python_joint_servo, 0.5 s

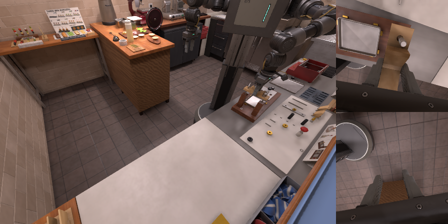R joints 112 53 -112 124 -79 9 96, 432 -350 1182, 0 0 -100, 89 -45 0, 42. L joints 93 14 -114 80 -68 7 40, 572 147 1053, -1 1 -100, 89 -45 -1, 35. Torso joints 935. Base. Camera 1437 -86 1580, -65 -27 -71, -39 92 0
right.servo_j([1.963, 0.932, -1.958, 2.171, -1.383, 0.152, 1.670])
right.gripper.move(0.042)
left.servo_j([1.616, 0.238, -1.994, 1.391, -1.182, 0.123, 0.704])
left.gripper.move(0.035)
torso.move(0.935)
base.move(0.000, 0.000, 0.000)

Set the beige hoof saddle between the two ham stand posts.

left.servo_j([1.554, 0.231, -2.008, 1.344, -1.135, 0.093, 0.671])
left.gripper.move(0.026)
